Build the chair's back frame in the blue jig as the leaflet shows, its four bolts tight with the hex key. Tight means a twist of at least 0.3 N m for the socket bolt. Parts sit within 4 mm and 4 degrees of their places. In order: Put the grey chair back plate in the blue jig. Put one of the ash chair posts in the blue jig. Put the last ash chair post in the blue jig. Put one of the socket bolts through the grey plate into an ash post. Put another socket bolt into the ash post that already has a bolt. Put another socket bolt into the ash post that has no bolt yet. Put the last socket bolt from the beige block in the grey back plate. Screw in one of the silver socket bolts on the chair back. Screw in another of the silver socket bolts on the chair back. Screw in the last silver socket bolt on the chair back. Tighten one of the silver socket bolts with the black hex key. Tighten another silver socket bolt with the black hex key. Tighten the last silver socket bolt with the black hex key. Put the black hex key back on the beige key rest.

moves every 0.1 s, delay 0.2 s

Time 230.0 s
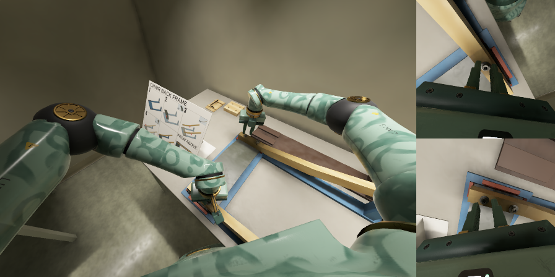C548 R554631372501600502600499499024e590553312 L501636289499600500402499479019e440545290 E486549

R507494495500449498500 L500500500500459500500
R507494494500449498500 L500500500500462500500
R509496492499449498500 L500499499500458500500
R509497491499450498504 L501499500501455500500
R509498491499453498500 L500500500501459500500
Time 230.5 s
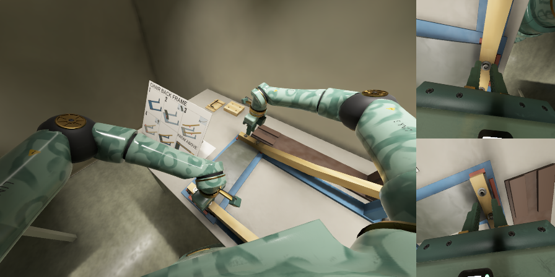C548 R557628369502600504559495580024e595549310 L500636289498600500444499417019e436551289 E486549

R509499491499457498500 L500500500500462500500
R509500492499460499500 L500500499500458500500
R508502492498459499500 L501499500500455500500
R508504492498455499500 L500499500501458500500
R508506492498451499500 L500500500501462500500e494516495
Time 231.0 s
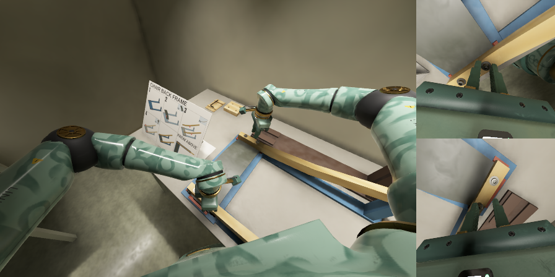C548 R562628365502600504481496598028e600546308 L501636289498600500519500402019e434558287 E486549

R508507492497449500503 L500500500501459499500
R507507493497451500500 L500500500500455499500
R504506495498459500500 L500499500500458500500
R502506497499468500500 L500500500500461500500
R501503498499483500496 L500500500500460500500
